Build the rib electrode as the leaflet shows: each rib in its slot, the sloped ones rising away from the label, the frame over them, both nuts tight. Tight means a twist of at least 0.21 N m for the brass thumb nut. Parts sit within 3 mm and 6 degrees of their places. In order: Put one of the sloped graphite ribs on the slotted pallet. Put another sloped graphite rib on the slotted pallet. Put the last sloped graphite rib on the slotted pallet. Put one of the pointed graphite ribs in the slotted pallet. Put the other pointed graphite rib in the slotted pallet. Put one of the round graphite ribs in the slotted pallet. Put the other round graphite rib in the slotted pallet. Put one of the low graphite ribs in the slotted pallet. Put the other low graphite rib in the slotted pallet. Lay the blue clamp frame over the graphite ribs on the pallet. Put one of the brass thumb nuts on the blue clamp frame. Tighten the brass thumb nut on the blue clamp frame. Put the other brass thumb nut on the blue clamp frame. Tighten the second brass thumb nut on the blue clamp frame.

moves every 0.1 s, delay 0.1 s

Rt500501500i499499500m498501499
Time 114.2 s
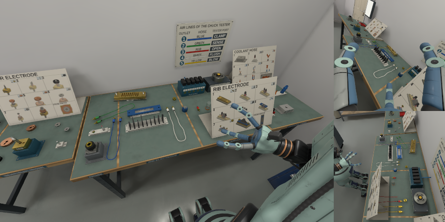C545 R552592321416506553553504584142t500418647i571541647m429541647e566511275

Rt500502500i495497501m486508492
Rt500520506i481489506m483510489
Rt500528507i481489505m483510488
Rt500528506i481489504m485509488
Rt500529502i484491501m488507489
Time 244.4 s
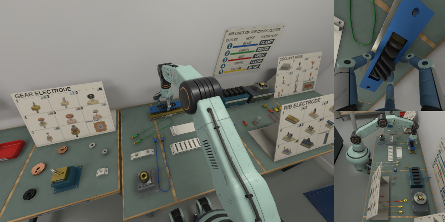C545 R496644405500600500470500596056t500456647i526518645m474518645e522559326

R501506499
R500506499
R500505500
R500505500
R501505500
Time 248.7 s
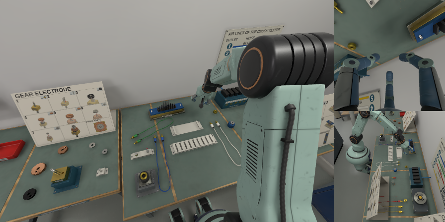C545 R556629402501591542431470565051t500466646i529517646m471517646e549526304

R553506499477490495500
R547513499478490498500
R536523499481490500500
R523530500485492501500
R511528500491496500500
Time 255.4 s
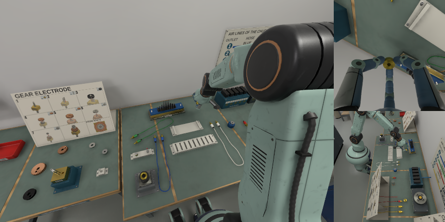C545 R542627392498588548404512475023t500480646i516509645m484509645e543518294

R436501503502467488500
R436500503499466488500
R434500503493466487500
R435500504487466486500m512492494
R437500505482466485500
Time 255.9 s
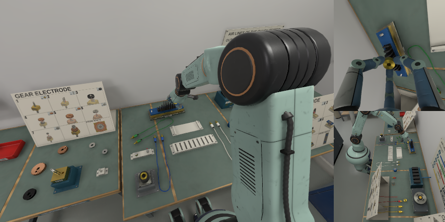C545 R507627393489590543443530424023t500480646i516509645m484510645e533522297

R441501506480467486500
R448503505480471488500
R460510503483477490500
R470520501489481494500
R481525501494488498500
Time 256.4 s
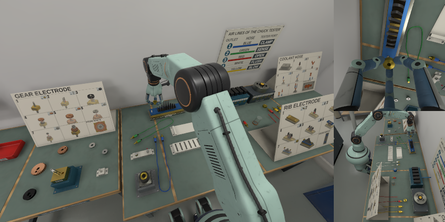C546 R478629394498600505500505400023t500480646i516510645m484509645e516545315

R493521501498495499500
R499513500
R500506499
hold
hold
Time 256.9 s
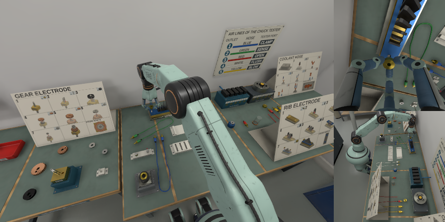C545 R472638394501600500512500401023t500480646i516510645m484509645e511555320

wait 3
R500500501
R500502501
R500504501
R500504500
R500505500
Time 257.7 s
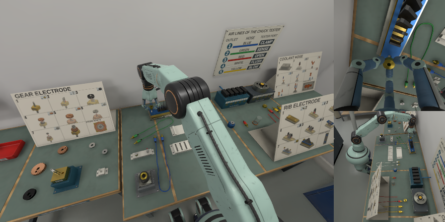C545 R472639394500600500511500401023t500480646i516510645m484509645e511556320

R500505500
R500505500
R499505500
R499504499
R499503499
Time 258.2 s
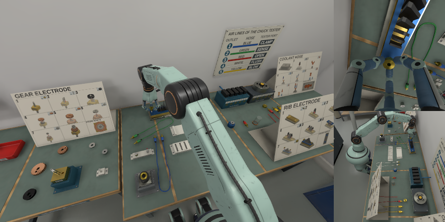C545 R472642394500600500511500401023t500480646i516510645m484509645e511557320

R500503500
R500504500
R500504500
R500503500t499512494m511493494
hold
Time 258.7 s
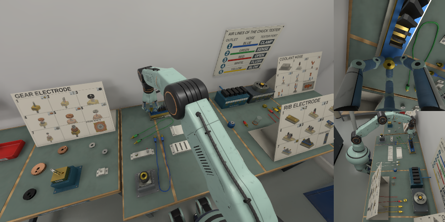C545 R472644394501600500511500401023t500480646i516510645m484510645e511557321

R500501501
hold
hold
R500501500500524501500t499512494i485489491m514490493
R500501500500548501500t499513494i484489491
R500501501500556500500t499513494
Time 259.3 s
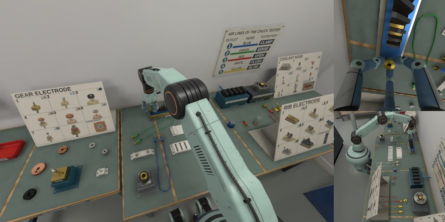C545 R472644394500600500476500403022t500480645i516510645m484510645e511557321

R500501501500557500500t499513494m514490492
R500501500500556500500
R500501500500556500500
R501501500500557500500
R501501500501557501500
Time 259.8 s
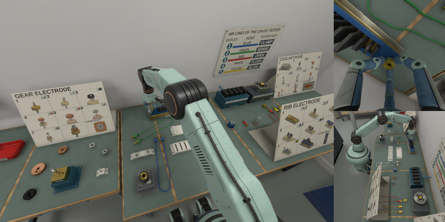C545 R472644394500600500406500465022t500480645i516510645m484510645e511557321

R501501500501556501500
R500501500500557501500
R500501500499556500500
R500501500500557500500
R500501500500557501500
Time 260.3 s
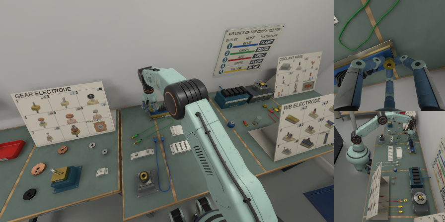C545 R472644394501600500433500574022t500480645i516510645m484510645e511557321

R500501500500557501500
R500501500500556501500
R500501499500556500500
R500501499500557500500
R500501500501557501500
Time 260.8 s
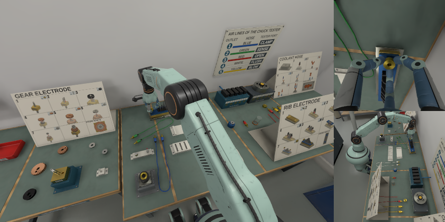C545 R472644394500600500523500597022t500480645i516510645m485510645e511558321

R500501500501557501500
R499501500500557501500t499513494i484491491m514489492
R499501500500557500500
R499501500500557500500
R499501500500557501500
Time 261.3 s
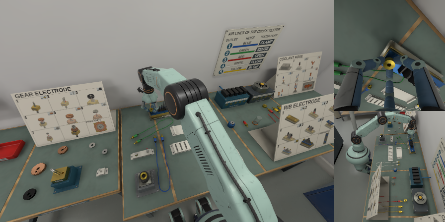C545 R472644394501600500597500525022t500480645i516510645m484510645e511557321

R500501500501556501500
R500501500501557500500
R499501500500553500500
R499501501500534500500
hold
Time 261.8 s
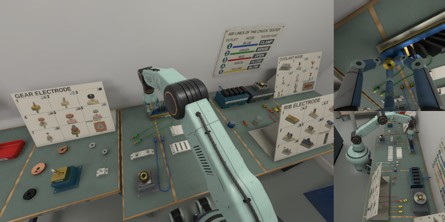C545 R472644394500600500571500430022t500480645i516510645m484510645e510557321

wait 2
R500500500500500500500
Rt499513494
Rt499513494
Rt499513494m515490492
R500500500t499513494
Rt499513494
Rt499513494
Rt499513494
Rt499509496i489493495m511493495
R500501500500501500500t500503499i497498499m503498499
R500501501500496500500t500499500i501501500m499501500
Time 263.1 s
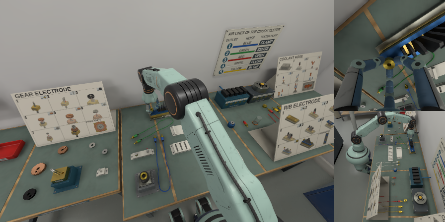C545 R472644394500600500570499429023t500480645i516510645m484510645e511557321

R500501501500474500500t500497500i502501500m497501500
R500501501500453500500
R500500500500443500500
R500500500500443500500t500501500
R500500500500443499500t500501500
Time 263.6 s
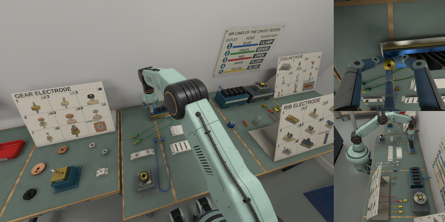C546 R472644394500600500598500480029t500477645i518511646m481511646e511557321

R500500500500442499500i501501500m499501500
R500500500500441500500t500499500i502501500
R500500500499442500500t500498500i502501500m498501500
R500500500499443499500t500498501i502501501m498501501
R500500500500442499500t500498501
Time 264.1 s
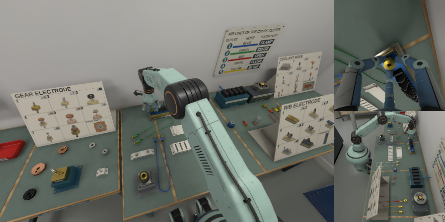C545 R472644394500600500554500584031t500477645i520512646m480512646e511558321

R500500500500441500500
R500499500500442500500i501500500m499500500
R500500500500441499500
R500500500500443499500
R500500500499442499500t500499500
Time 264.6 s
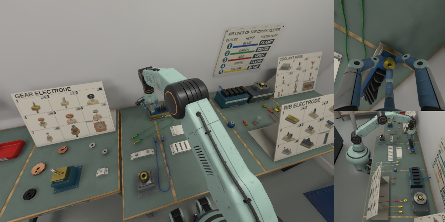C545 R472644394500600500459500591034t500475646i522513647m478512646e511557321

R500500500499443499500
R500500500500442500500
R500500500500443500500
R500500500500442499500
R499500500500442499500
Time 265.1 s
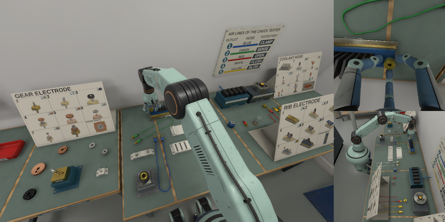C545 R472644394500600500400500495035t500474646i522513647m478512646e511557321

R499500500500441499500
R500500500500442499500
R500500500500442500500
R500500500500443500500
R500500500500442499500
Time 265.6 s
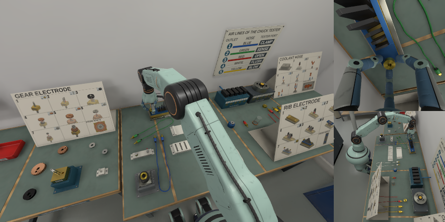C545 R472644394500600500461500408035t500474646i522513647m478512646e511557321

R500499500500448499500
R500500500500468500500
R501500500500489500500
hold
hold
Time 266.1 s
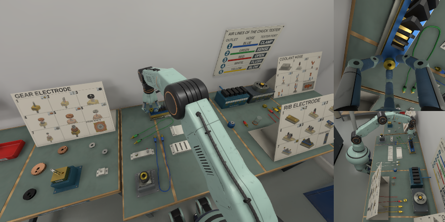C545 R472644394500600500520500402035t500474646i522513647m478512646e511557321

R499500500500501500500t500504500i496498500m504498500
R499500500500502500500
R500500500500503500500t500504500i495497500m504498500
R500500500500504500500t500504500i495497500m504498500
R500500500500508500500t500504500i499500500m504498500
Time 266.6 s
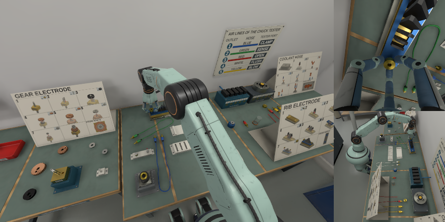C545 R472644394500600500516500401026t500479646i518510647m482511647e511557321

R500500500500514500500t500501499i496498498m503498498
R500500500500531500500t500506497i490495495m509494495
R500501500500548501500t500510495i484492492m513491493
R500500500500554501500m513491493
R500499500500556500500t500511495i483491491m514491492
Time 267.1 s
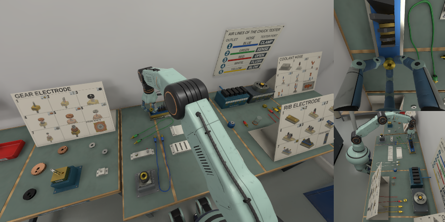C545 R472644394500600500452500413023t500480646i517509646m484510646e511557321

R500500500500556500500t500513494i482491490m516490491
R500500500500557501500i481490490m517489490
R500499500500556501500
R500499500500556500500t500513494
R500500500500556500500
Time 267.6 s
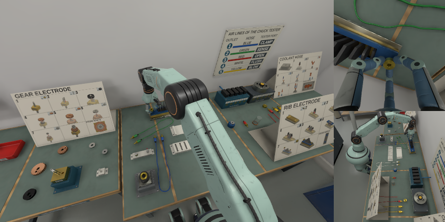C546 R472644394500600500401500489022t500480646i516509646m484510646e511557321

R500500500501557500500
R501499500501557501500
R501499500500557501500
R500500500500556501500
R500500500500557500500
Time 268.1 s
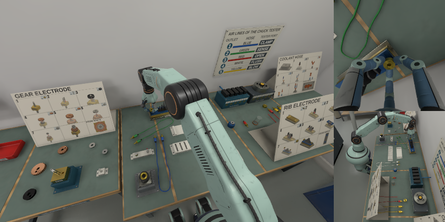C546 R472644394500600500443500582022t500481646i516509646m484510646e511557321

R500499500500556500500
R500500500500556501500
R500500500501557501500
R500499500501556500500
R500500500500557500500
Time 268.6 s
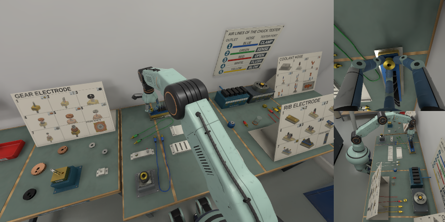C545 R472644394500600500554500584022t500481646i516509646m484510646e511557321

R500500500500557501500
R500499500501555501500
R500500500501557500500
R500500500500557500500
R500500500500556501500
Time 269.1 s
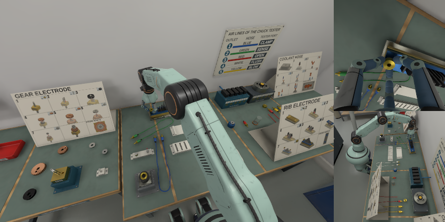C545 R472645394500600500600500503022t500481646i516509646m484510646e511557321

R500500500500556501500
R499500500500552500500
R499500500500533500500
hold
hold
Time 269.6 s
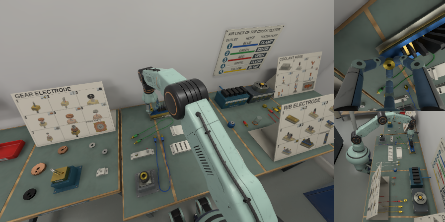C545 R472645394500600500570500429022t500481646i516509646m484510646e511558321

R500499500500500500500t500511495i485491491m514490492
Rt500509496i488493493m511492494
R500500500500501500500t500503499i496498498m504497498
R500500500500498500500t500499500i501501500m499501500
R500500500500477500500t500497500i502502500m497502500
R500500500500454499500t500496500i503502500m497502500
R500500500500444499500
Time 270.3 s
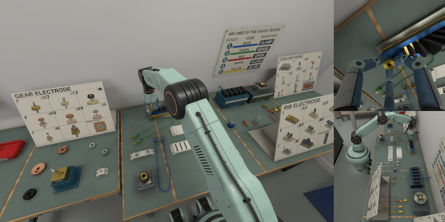C545 R472645394500600500584500446028t500478646i518511647m481511646e511557321

R500500500500442500500t500499500i503501500m498501500
R500500500500442500500t500499500
R500500500500442499500
R500500500500443499500m499500500
R500500500499442499500
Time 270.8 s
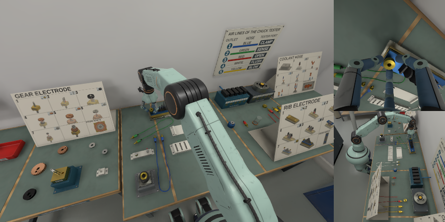C545 R472645394500600500586499551033t500475646i521512647m479512646e511557321

R500500500499442500500
R500500500499441500500
R500500500500442499500
R500500500500443499500
R500500500500442500500
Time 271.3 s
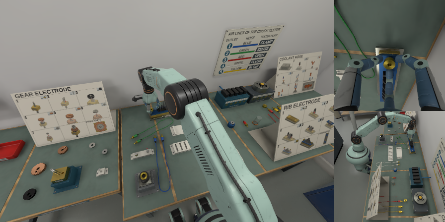C545 R472645394500600500494500600034t500475646i522512647m478512646e511557321

R500500500500442500500
R500500500500442499500
R499500500499442499500
R499500500499443499500
R500500500500441499500
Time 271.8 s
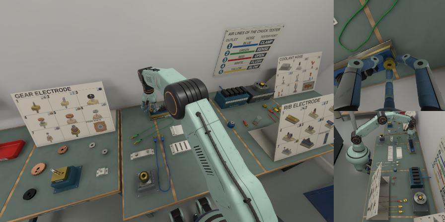C545 R472644394500600500408500540034t500475646i522512647m478512646e511558321

R500500499500441500500
R500500499500443500500
R500500500500442499500
R500500500500442499500
R500500500500442499500
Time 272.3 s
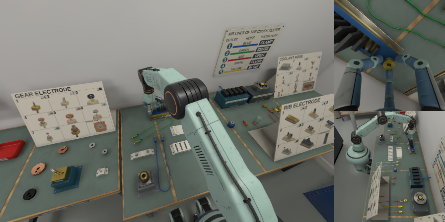C545 R472644394500600500417500445034t500475646i522512647m478512646e511557321

R500500500500443500500
R500500500500443500500
R500500500500445499500
R500500500500467499500
R500500500500489500500
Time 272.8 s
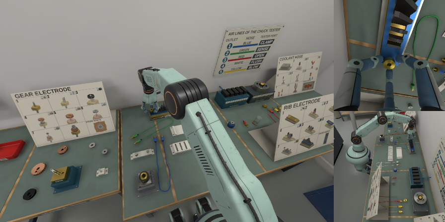C545 R472644394500600500515500401034t500475646i522512647m478512646e511557321

R500500500500498500500
hold
Rt500504500i496498500m503498500
R500500500500501500500
R500500500500502500500i496498500m504498500
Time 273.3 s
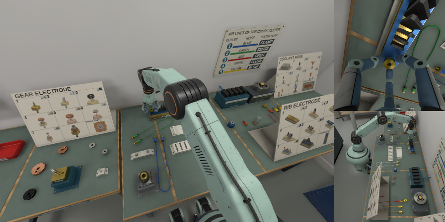C545 R472644394500600500519500402033t500476646i521512647m479512646e511557321

R500500500500503500500t500501501i496498500m504498501
R500500500500504500500t500499501i499500500
R500500500500507500500t500502499i496498498m502499499
R500500500500514500500t500506497i491495496m507496496
R500500500500531501500t500510495i486492493m512493493
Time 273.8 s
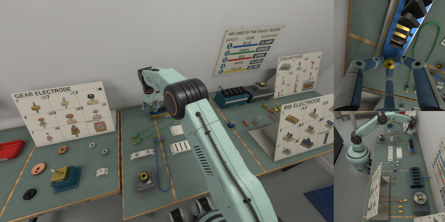C545 R472644394500600500512500401026t500478647i518510647m483510647e511557321

R500500500500548501500t500510496
R500500500500554500500t500510496i486493493m512492493
R500500500500556500500t500511495i485492492m514491492
R500500500500557501500t500513494i483491490m515490491
R500499500500556501500i482490490m516490491
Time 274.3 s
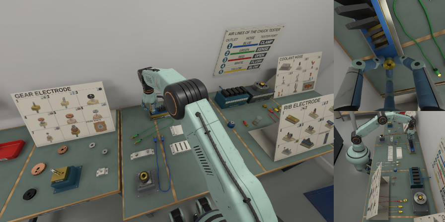C546 R472645394500600500426500432023t500480646i516509646m484509646e511557321

R500499500500556500500
R500500500500556500500t500513494
R500499500500557501500
R501499499500556501500
R500500499500556500500
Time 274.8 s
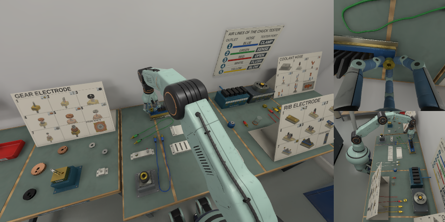C546 R472645394500600500403500522022t500480646i516509646m484509646e511558321

R500499499500556500500
R500499499500557501500
R500500499501555501500
R500499499500556500500
R500499499500556500500
